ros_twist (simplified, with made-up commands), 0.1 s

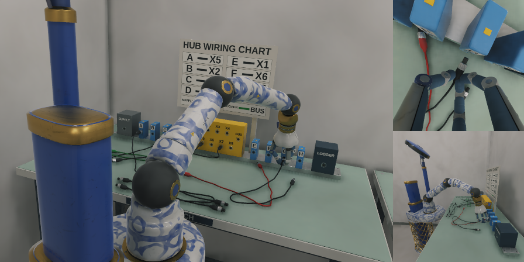R 705 -103 58, 26 4 -96, 11 -99 -1, 6, tips 0 -15 146, 5 9 144, -5 6 143. Base. Camera -481 -447 545, 80 51 -31, 55 -83 6

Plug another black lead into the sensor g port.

twist: {linear: {x: -0.019, y: -0.003, z: -0.003}, angular: {x: 0.01, y: -0.06, z: 0.00}}
gripper: {position: 0.000}
thumb: {thumb_x: 0.000, thumb_y: 0.000, thumb_z: 0.000}
index: {index_x: 0.000, index_y: 0.000, index_z: 0.000}
middle: {middle_x: 0.000, middle_y: 0.000, middle_z: 0.000}
cmd_vel: {linear: {x: 0.000, y: 0.000}, angular: {z: 0.00}}
